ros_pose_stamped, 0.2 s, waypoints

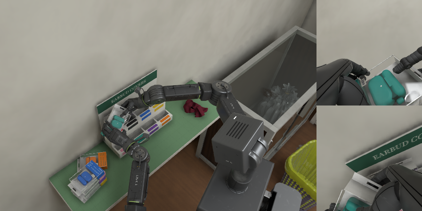R 628 -179 1165, 35 81 -46, 69 -56 -47, 29, tips 13 15 105, 18 56 106, 3 57 106, -11 58 102, -23 61 92. L 624 -117 1133, 70 -57 -42, -68 -39 -61, 81, tips 13 13 102, 18 -86 105, 4 -82 106, -11 -82 103, -23 -85 87. Base. Camera 93 479 2207, 30 -57 -76, -87 -49 3
right_pose: {position: {x: 0.6281, y: -0.1795, z: 1.1645}, orientation: {x: -0.815, y: -0.258, z: -0.338, w: 0.392}}
right_gripper: {position: 0.0290}
right_thumb: {thumb_x: 0.0128, thumb_y: 0.0152, thumb_z: 0.1051}
right_index: {index_x: 0.0175, index_y: 0.0564, index_z: 0.1059}
right_middle: {middle_x: 0.0034, middle_y: 0.0571, middle_z: 0.1060}
right_ring: {ring_x: -0.0106, ring_y: 0.0578, ring_z: 0.1021}
right_little: {little_x: -0.0229, little_y: 0.0606, little_z: 0.0918}
left_pose: {position: {x: 0.6244, y: -0.1173, z: 1.1334}, orientation: {x: -0.637, y: 0.550, z: -0.540, w: 0.016}}
left_gripper: {position: 0.0806}
left_thumb: {thumb_x: 0.0129, thumb_y: 0.0130, thumb_z: 0.1021}
left_index: {index_x: 0.0180, index_y: -0.0857, index_z: 0.1054}
left_middle: {middle_x: 0.0037, middle_y: -0.0821, middle_z: 0.1057}
left_ring: {ring_x: -0.0106, ring_y: -0.0821, ring_z: 0.1028}
left_little: {little_x: -0.0230, little_y: -0.0853, little_z: 0.0871}
base: {forward: 0.0000, left: 0.0000, turn_left: 0.000}

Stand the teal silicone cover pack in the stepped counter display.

right_pose: {position: {x: 0.6276, y: -0.1781, z: 1.1656}, orientation: {x: -0.815, y: -0.258, z: -0.338, w: 0.393}}
right_gripper: {position: 0.0123}
right_thumb: {thumb_x: 0.0143, thumb_y: 0.0353, thumb_z: 0.1000}
right_index: {index_x: 0.0175, index_y: 0.0486, index_z: 0.1033}
right_middle: {middle_x: 0.0034, middle_y: 0.0525, middle_z: 0.1039}
right_ring: {ring_x: -0.0106, ring_y: 0.0560, ring_z: 0.1020}
right_little: {little_x: -0.0234, little_y: 0.0598, little_z: 0.0918}
left_pose: {position: {x: 0.6243, y: -0.1173, z: 1.1335}, orientation: {x: -0.637, y: 0.550, z: -0.540, w: 0.017}}
left_thumb: {thumb_x: 0.0125, thumb_y: 0.0136, thumb_z: 0.1021}
left_middle: {middle_x: 0.0032, middle_y: -0.0826, middle_z: 0.1057}
left_ring: {ring_x: -0.0106, ring_y: -0.0826, ring_z: 0.1023}
left_little: {little_x: -0.0232, little_y: -0.0869, little_z: 0.0858}
